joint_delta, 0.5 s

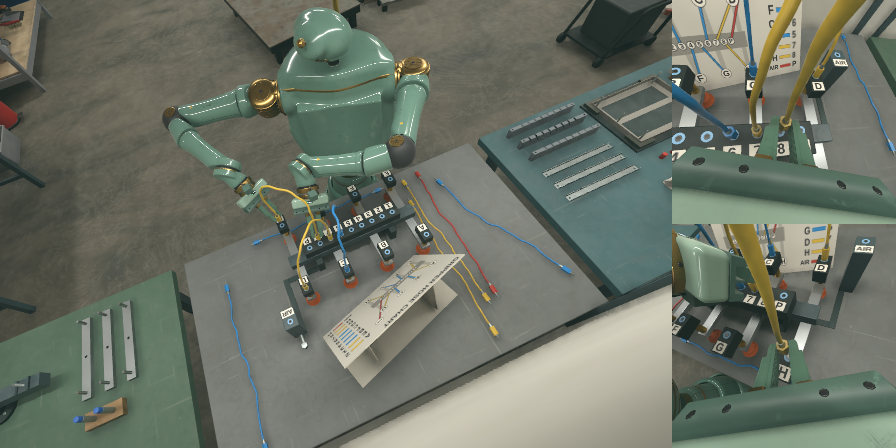R joints 71 89 -75 135 98 -44 6, 406 -249 184, 45 55 -70, 77 -63 0, 15. L joints 98 -10 -101 92 86 -116 148, 485 -110 181, 73 7 -69, 9 -100 0, 15. Torso joints 345. Base. Camera 969 47 1087, -49 -9 -87, 4 99 -13

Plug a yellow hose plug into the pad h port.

R475498482495454539495485 L483502487496474513497486 B500500500
